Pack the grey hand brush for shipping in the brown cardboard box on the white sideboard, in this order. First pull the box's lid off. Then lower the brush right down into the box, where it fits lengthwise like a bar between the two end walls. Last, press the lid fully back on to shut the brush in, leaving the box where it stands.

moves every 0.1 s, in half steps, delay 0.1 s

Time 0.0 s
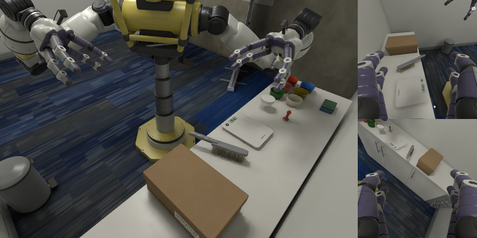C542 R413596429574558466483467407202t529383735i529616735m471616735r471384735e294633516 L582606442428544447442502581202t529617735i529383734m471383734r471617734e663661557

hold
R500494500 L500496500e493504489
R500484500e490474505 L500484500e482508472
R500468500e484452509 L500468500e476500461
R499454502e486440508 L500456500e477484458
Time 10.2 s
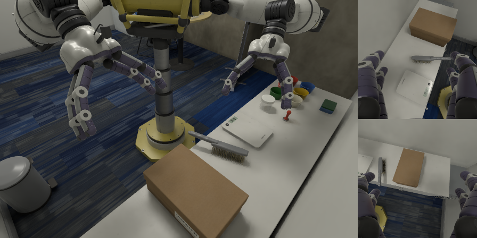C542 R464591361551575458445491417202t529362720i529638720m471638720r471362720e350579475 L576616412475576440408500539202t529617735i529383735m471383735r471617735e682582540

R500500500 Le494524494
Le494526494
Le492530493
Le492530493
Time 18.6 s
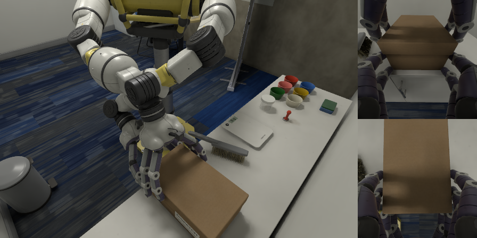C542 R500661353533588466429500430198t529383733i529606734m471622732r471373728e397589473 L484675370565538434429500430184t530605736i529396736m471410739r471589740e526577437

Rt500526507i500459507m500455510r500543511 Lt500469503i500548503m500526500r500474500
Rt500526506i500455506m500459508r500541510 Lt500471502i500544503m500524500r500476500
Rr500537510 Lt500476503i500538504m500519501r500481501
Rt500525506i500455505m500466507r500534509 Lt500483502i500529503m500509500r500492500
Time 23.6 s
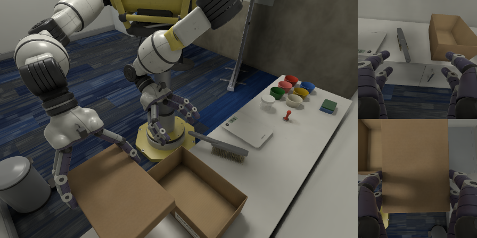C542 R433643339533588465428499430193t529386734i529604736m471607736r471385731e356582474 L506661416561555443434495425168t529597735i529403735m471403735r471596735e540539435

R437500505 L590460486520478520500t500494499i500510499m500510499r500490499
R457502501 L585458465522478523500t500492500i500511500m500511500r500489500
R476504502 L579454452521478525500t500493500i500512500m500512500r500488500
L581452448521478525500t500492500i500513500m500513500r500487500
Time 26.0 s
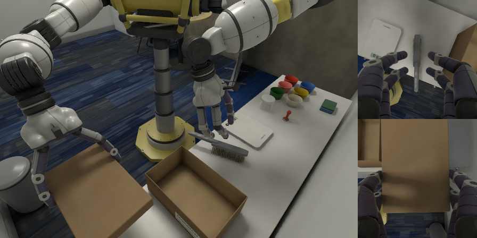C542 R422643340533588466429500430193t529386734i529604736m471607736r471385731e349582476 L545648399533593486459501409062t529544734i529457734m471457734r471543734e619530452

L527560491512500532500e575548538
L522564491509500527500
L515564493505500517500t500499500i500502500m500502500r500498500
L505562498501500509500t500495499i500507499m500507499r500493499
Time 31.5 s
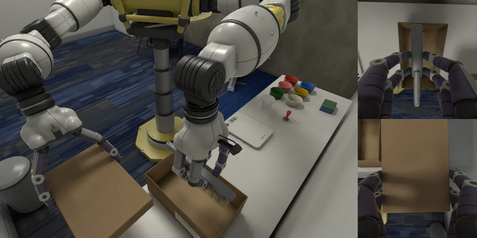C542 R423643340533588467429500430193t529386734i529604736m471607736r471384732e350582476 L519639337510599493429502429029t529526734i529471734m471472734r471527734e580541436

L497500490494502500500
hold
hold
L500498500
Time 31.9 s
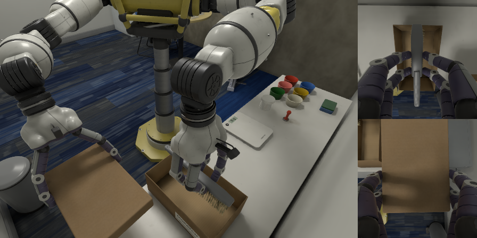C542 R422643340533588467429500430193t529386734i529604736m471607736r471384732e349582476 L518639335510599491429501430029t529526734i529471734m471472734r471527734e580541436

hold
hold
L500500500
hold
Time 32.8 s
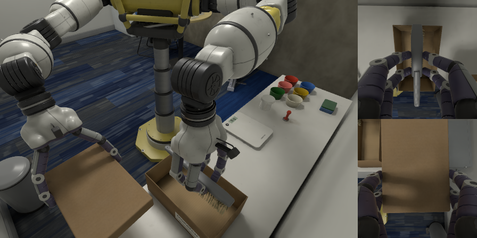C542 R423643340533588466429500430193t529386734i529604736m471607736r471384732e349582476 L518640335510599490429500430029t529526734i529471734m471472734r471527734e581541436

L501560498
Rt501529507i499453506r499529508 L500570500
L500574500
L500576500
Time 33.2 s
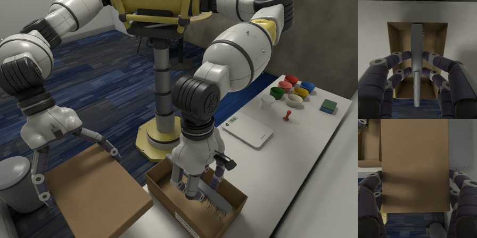C542 R423643340533588466429500430193t529386734i529604736m471607736r471384732e349582476 L518652334510599491429501430029t529526734i529471734m471472734r471527734e580547435

L500566500
L500552500
L499536502
L499526502
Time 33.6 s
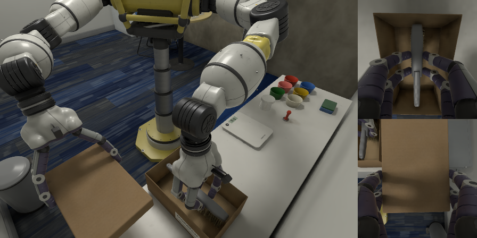C542 R423643340533588467429500430193t530386734i529604736m471607736r471384732e349582476 L518668334510599491429501430029t529526734i529471734m471472734r471527734e578556434

L500522500t500483494i500526491m500525491r500476491
L500514500t500494498i500509497m500509497r500492497
L500504500t500501500i500499500m500499500r500501500
Lt500503500i500497500m500497500r500503500
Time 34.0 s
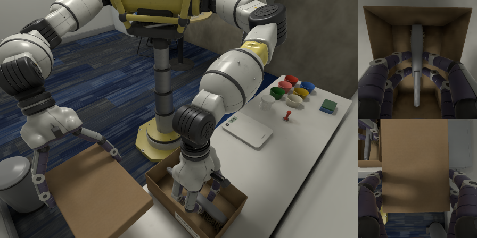C542 R423643340533588466429500430193t530386734i529604736m471607736r471384732e349582476 L518671334510599490429500430031t529527734i529470734m471471734r471528734e578558434

Lt500505500i500495500m500495500r500504500
Lt500508500i500493500m500493500r500507500
Li500495500m500496500
Li500499500
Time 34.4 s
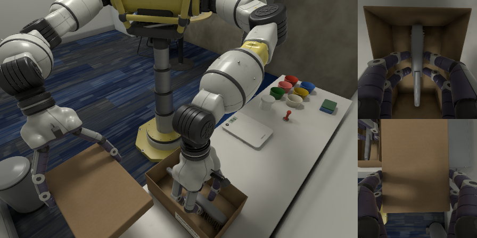C542 R423643340533588466429500430193t530386734i529604736m471607736r471384732e349582476 L518671334510599490429500430041t529532735i529465734m471466734r471532734e579558434

Lr500501500
hold
hold
L500486500
L500470500e503474503
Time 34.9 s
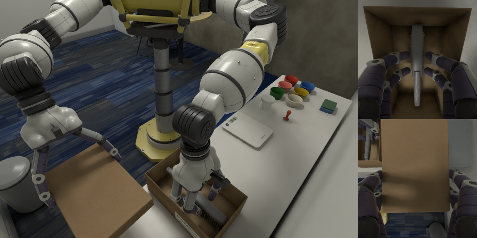C542 R423643340533588466429500430193t530386734i529604736m471607736r471384732e349582476 L518671334510599490429500430047t529536735i529464734m471464735r471536734e579558434

L500448500e505464504
L500432500
L500414500
R502500501 L500402500i500499500m500499500r500501500
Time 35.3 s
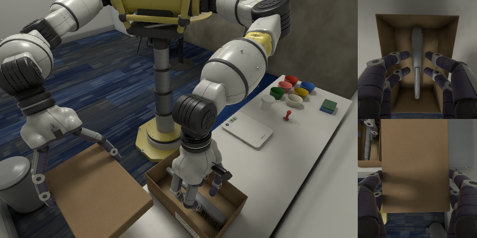C542 R422643340533588466429500430193t530386734i529604736m471607736r471384732e349582476 L518661334510599489429500430047t529536735i529464734m471464734r471536734e580551434

R514500503 L502394507500502500500
R532498505 L506396517498506499500t500504500i500495500m500495500r500505500
R558496510501500498500e526506493 L517410540494514498500m500496500
R578494514e538506488 L527430565493524495500t500505500i500495500m500495500r500505500
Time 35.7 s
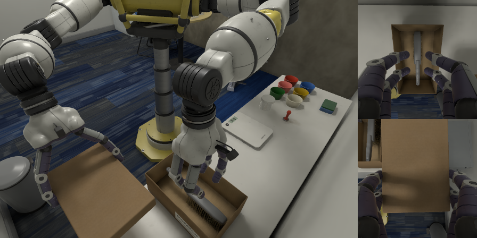C542 R425643340533588467429500430193t530386734i529604736m471607736r471384732e350582476 L519640336509599487427498432049t529537735i529463734m471463735r471537735e585540437

R594496515503500499500 L533458584489530496500t500506500i500494500m500494500r500506500
R603494516 L535482590489532496500t500506500i500495500
R606496518503500499500 L537496592491532497500t500508500i500492500m500492500r500508500e606480554
R612494520 L538498595491532497500t500505500i500495500m500495500r500505500e605486557
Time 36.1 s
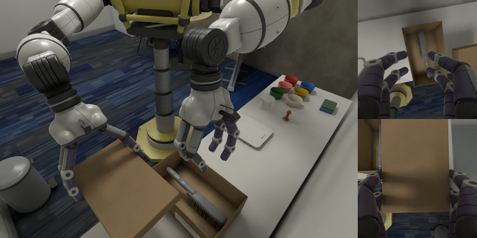C542 R447642344535588468428503430193t530386734i529604736m471607736r471384732e363582473 L526630354509596473413495451065t529546735i529455735m471455735r471545735e613529450

R608492518501500498500 L538496595491532497500t500508500i500492500m500491500r500509500e601494560
R609492516501500496500 L538498595491532497500t500505500m500495500r500505500e597506561
R606500518 L537500592491532497500t500508500i500491500m500491500r500509500e594514564
R608504518501498498500 L539500593489534496500t500505500i500494500m500495500r500505500e592516570
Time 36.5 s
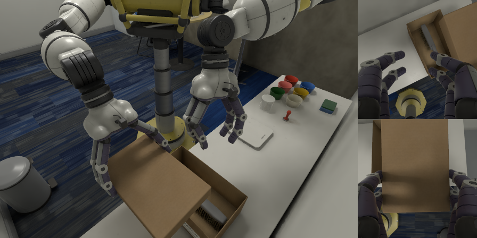C542 R468641347536588469428505431193t530386734i529604736m471607736r471384732e374581471 L532628371505592462404493471080t529553735i529448735m471448735r471553735e629529460

R604510519t500530507i500454505r500527508 L540500594489532496500t500509500i500490500m500490500r500510500e590520575
R591518514 L539500593489532496500t500505500i500495500m500495500r500505500e586530578
R571524511500500500500 L537500592489532496500t500509500i500490500m500490500r500510500e586538585
R552520508 L537500590489532494500t500505500i500495500m500494500r500505500e586540591
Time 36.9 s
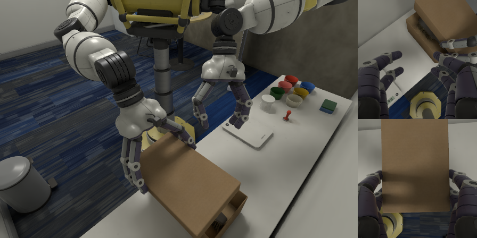C542 R491644351536588470429506430193t530386734i529605736m471607736r471384732e393580471 L541627393496586450400496500099t529562735i529438735m471438735r471562735e654536481

R532512505 L534500581491528497500t500508500i500491500m500491500r500509500
R519508505 L527500567492524497500i500495500
R506504500 L520502545496516499500t500505500i500494500m500495500r500506500
L512502530499510497500i500497500
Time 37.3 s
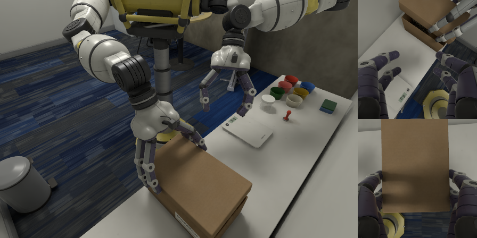C542 R498646352536588470429506430193t530386734i529605736m471607736r471384732e396581472 L547627409488582444402499520115t529571735i529430735m471430735r471571735e668546498

R498500499501500498500 L505500515501504498500
L503500503m500499500
hold
hold
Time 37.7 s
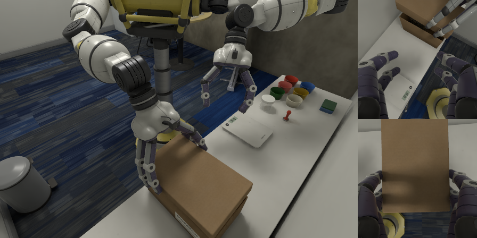C542 R498646352537588470429506430193t530386734i529605736m471607736r471384732e396581472 L548627412487581444403500523119t529572735i529428735m471428735r471572735e669547500

hold
hold
R500510500
R500518500
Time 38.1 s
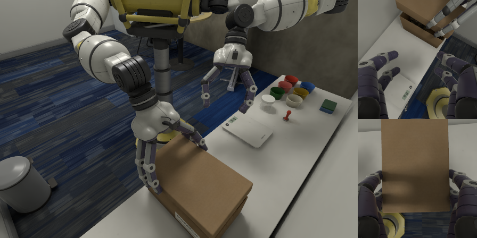C542 R498646352537588470429506430193t530386734i529605736m471607736r471384732e396581472 L548627412487582444403500523119t529572735i529428735m471428735r471573735e669547500

R499524502
R500522500498502499500
R500520500
R500518500
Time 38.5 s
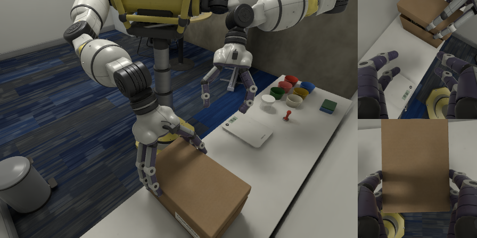C542 R498652352537588469428506431193t530386734i529605736m471607736r471384732e396584472 L548627412487582444403500523119t529572735i529428735m471428735r471573735e669547500

R501514496
R505508493
R508502496
R510500502498500499500
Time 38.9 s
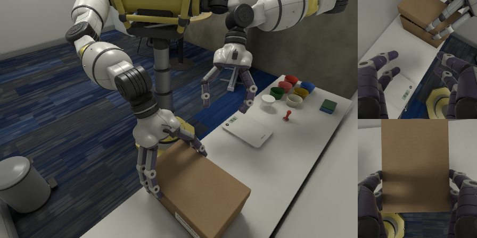C542 R498654352537588470428506431193t530386734i529605736m471607736r471384732e397585472 L548627411487582444403500523119t529572735i529428735m471428735r471573735e669547500

R509500503
R509500505
R509504505497500503500
R507508505495500507500
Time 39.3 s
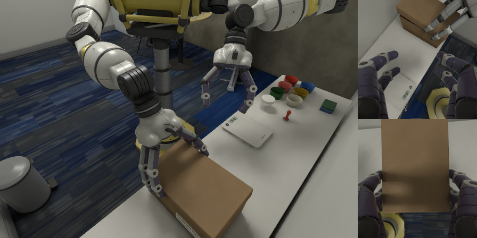C542 R500654352537588469428506431193t530386734i529605736m471607736r471384732e398585472 L548627411487582444403500523119t529572735i529428735m471428735r471573735e669547500

R506512502495500509500
R504512501495500509500
R502516501
R500518500
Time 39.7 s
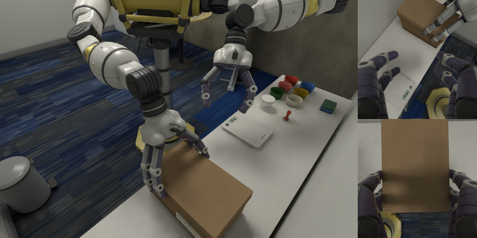C542 R501656353531588465428498431193t530386734i529605736m471607736r471384732e399585473 L548627412487582444403500523119t529572735i529428735m471428735r471573735e669547500

R498514499
hold
hold
hold
R499504504501500503500
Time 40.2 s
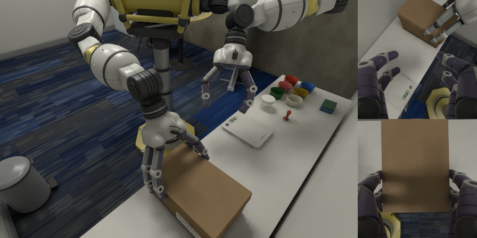C542 R501659353531588465428498431193t530386734i529605736m471607736r471384732e399586473 L548627412487582444403500523119t529572735i529428735m471428735r471573735e669547500

R498506506503500503500
R497504509503500503500
R493504508503500503500
R494508504
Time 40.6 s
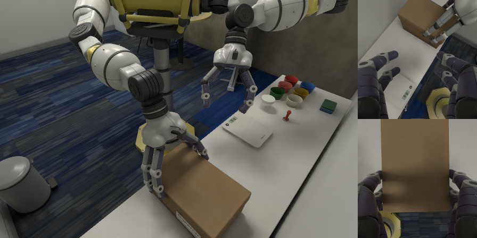C542 R500659354530589466428498431193t530386734i529605736m471607736r471384732e399586473 L548627412487582444403500523119t529572735i529428735m471428735r471573735e669547500

R497512501
R500516500
R500518500t499531507i501454505m501470507r501526508
R500524500
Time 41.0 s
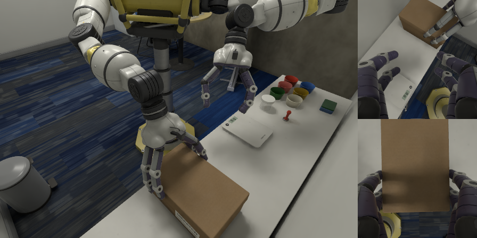C542 R500661354529590467428498431193t530386734i529605736m471607736r471384732e400586473 L548627412487582444403500523119t529572735i529428735m471428735r471573735e669547500

R500526500i501455505m501470507
R500526500t500525506i500457505m500463507r500537509
R500524500
R500516500
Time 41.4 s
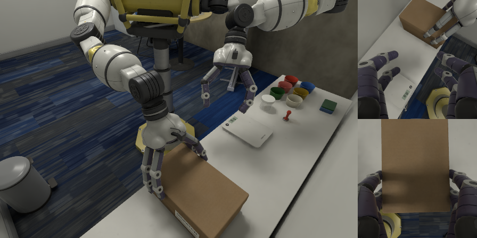C542 R500661354529590468428498431193t530386734i529605736m471607736r471384732e402586473 L548627412487582444403500523119t529572735i529428735m471428735r471573735e669547500

R500506500
R500498500
R500492500
R500486500
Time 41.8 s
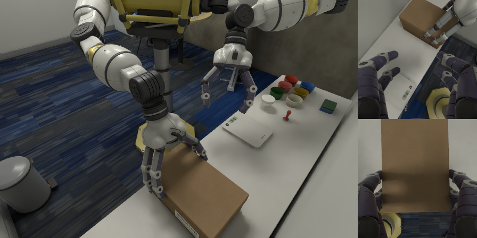C542 R500661354528590468428498431193t530386734i529605736m471606736r471385732e402585473 L548627412487582444403500523119t529572735i529428735m471428735r471573735e669547500

R501484498
R503488499
R502494501
hold
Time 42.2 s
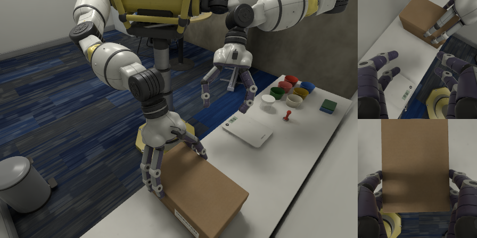C542 R499659354528590468428498431193t530386734i529604736m471606736r471385732e401584473 L548627411487582444403500523119t529572735i529428735m471428735r471573735e669547500

hold
hold
R501502498
R500508500
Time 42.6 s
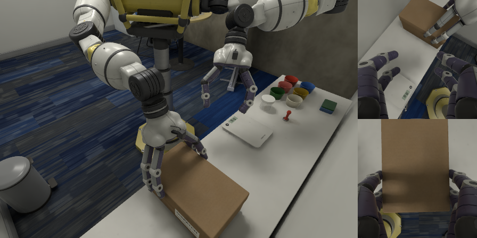C542 R500659354528590468428498431193t530386734i529604736m471606736r471385732e401585473 L548627411487582444403500523119t529572735i529428735m471428735r471573735e669547500

R500510500
R500508500t500519505i500468505m500473506r500526508
R500504500t500506502i500489503m500491503r500509504
Rt500499500i500501500m500501500r500499500
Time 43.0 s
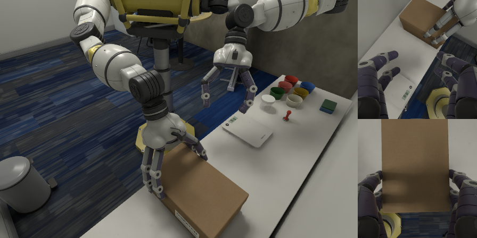C542 R500661354528590468428498431194t530385734i529605736m471608736r471384732e402585473 L548627412487582444403500523119t529572735i529428735m471428735r471573735e669547500

Rt500497500i500503500m500502501r500498500
Rt500495499i500504500m500503501r500497500
Rt500486493i500520492m500516493r500487495
Rt500480488i500525489m500523487r500483491
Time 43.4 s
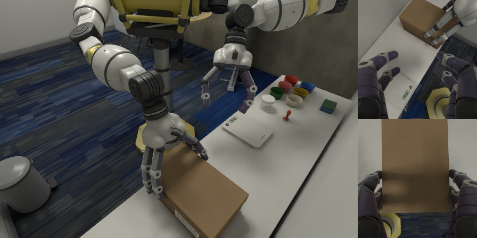C542 R500661354529590467428498431202t530378732i529613735m471616734r471376730e401586473 L548627412487582444403500523119t529572735i529428735m471428735r471573735e669547500

Rt500487492i500520490m500522487r500485492
Rm500509494r500495497
Rr500502501
Rt500503501m500497502r500504502
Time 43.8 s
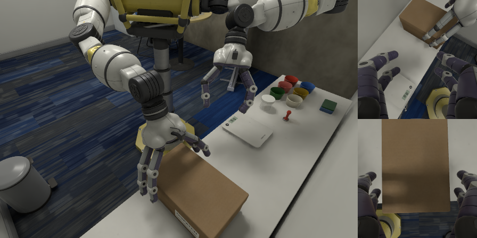C542 R500661354529590467428498431202t530365724i529632725m471635723r471364723e400586473 L548627412487582444403500523119t529572735i529428735m471428735r471573735e669547500

Rm500498501
hold
R500496500r500501500
R500492500
R497482501
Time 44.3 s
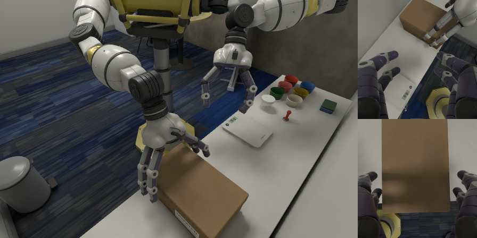C542 R500661354529590467428498431202t530367725i529633725m471632724r471367724e400586473 L548627411487582444403500523119t529572735i529428735m471428735r471573735e669547500

R494470504
R491448507
R486430510e472478494
R467418509501498498500
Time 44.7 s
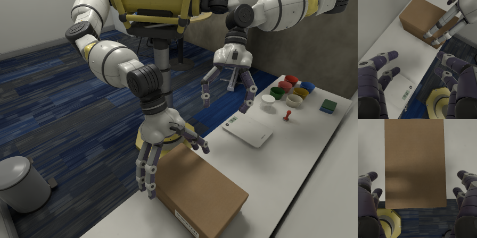C542 R498655355529590467427498431202t530368725i529633725m471632724r471368724e397583472 L548627411487582444403500523119t529572735i529428735m471428735r471573735e669547500

R444422507499498496500
R421432501496498492500
R410444497495498490500
R402450494496498488500
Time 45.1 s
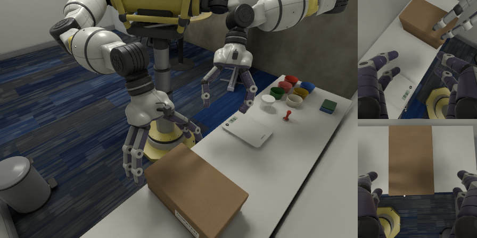C542 R488638357531588464428497431202t530367725i529633725m471632724r471367724e380580471 L548627412486582444403500523119t529572735i529428735m471428735r471573735e669547500

R402452494496498488500
R414460496497498490500
R427466495498500493500
R448474496499500496500
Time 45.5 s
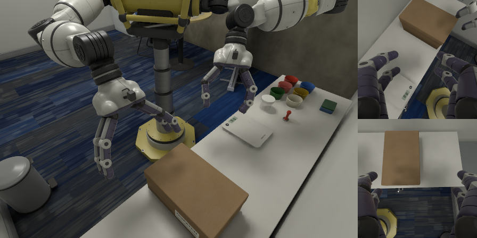C542 R469628356537583459428498431202t530367725i529633725m471633724r471367724e358581474 L548627412486582444403500523119t529572735i529428735m471428735r471573735e669547500

R467484498499498496500e474508507
R484492498
hold
hold
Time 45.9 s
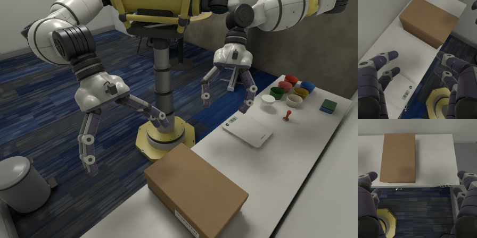C542 R461624355540582459428500430202t530367725i529633725m471633724r471367724e350582476 L548627412487582444403500523119t529572735i529428735m471428735r471573735e669547500

hold
hold
hold
hold
